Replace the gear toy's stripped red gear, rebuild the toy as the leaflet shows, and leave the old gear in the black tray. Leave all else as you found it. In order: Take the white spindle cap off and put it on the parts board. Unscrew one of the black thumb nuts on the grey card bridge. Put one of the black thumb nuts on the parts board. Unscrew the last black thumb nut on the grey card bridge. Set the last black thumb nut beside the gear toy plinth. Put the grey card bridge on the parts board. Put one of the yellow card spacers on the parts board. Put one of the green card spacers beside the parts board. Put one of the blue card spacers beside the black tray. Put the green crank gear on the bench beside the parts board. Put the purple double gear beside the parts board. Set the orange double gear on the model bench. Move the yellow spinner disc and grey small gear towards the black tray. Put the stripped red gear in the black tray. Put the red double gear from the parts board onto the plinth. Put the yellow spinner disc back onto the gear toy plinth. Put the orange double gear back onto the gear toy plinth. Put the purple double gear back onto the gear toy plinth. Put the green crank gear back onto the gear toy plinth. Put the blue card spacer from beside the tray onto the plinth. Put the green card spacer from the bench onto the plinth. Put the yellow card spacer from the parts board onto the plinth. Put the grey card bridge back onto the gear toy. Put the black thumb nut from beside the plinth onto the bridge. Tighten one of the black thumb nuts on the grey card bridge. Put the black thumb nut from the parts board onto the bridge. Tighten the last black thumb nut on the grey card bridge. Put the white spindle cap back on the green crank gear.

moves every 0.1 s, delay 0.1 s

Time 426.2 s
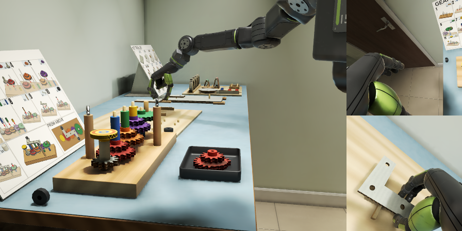C512 R489552589499600501404499526027t515527624i523569625m506569625r490541557l478542552e576493547 L508458396500600499594500535096t515512623i521394624m504394625r487393622l472396602e551444339

R494481447
R494484447
R494486447
R495486446e501496501
R495486446499499500500e497499500
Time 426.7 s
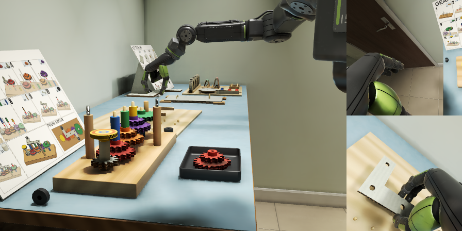C512 R484542558499600501403499526027t515527624i523569625m506569625r490542556l478541551e585489548 L508459396500600499594500535096t515512623i521394624m504394625r487393622l472396602e551444339

R495485447e491499500
R494485446e487496501
R493487446e481494501
R493488447e477491501
R493489447500499500500e472488500
